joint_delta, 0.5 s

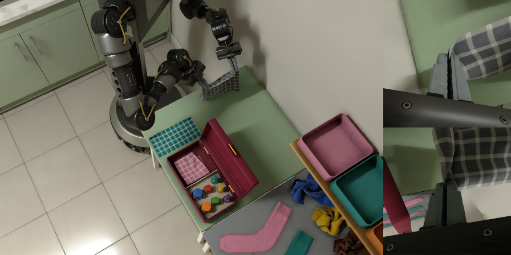R joints 36 32 -83 132 -2 -94 -82, 419 -111 256, 65 8 -76, 10 98 19, 3. L joints 9 1 -23 115 -39 -80 -4, 501 38 256, 59 -30 -75, -78 -44 -44, 3. Torso joints 944. Base. Camera 714 -936 1753, -16 37 -91, 89 46 3

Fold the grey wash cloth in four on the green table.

R491505507478508524484499 L519519472469526521518497 B500500500
